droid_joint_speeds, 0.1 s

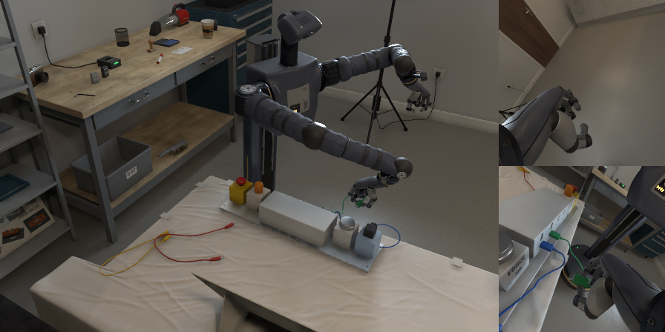R joints 88 -2 -113 41 -61 109 33, 541 -76 60, 2 -15 -99, -98 -19 1, 4, tips 18 33 106, 19 59 108, 7 45 63, -10 42 56, -22 41 51. L joints 112 71 -92 124 76 -112 120, 445 359 267, 9 -16 -98, -32 -94 12, 16, tips 17 -25 107, 17 -69 108, 6 -43 74, -10 -40 66, -21 -39 59. Torso joints 596. Base. Camera 1279 -1197 1081, -65 52 -55, 63 78 0

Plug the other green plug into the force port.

[-0.15, -0.19, 0.18, -0.38, -0.36, 0.19, -0.15, 1.00, 0.000, 0.000, 0.000, 0.000, 0.000, 0.000, 0.000, 0.000, 0.000, 0.000, 0.000, 0.000, 0.000, 0.000, 0.000, 0.02, -0.01, 0.01, -0.01, 0.02, -0.02, -0.01, 0.83, 0.000, 0.000, 0.000, 0.000, 0.000, 0.000, 0.000, 0.000, 0.000, 0.000, 0.000, 0.000, 0.000, 0.000, 0.000, -0.009, 0.000, 0.000, 0.00]
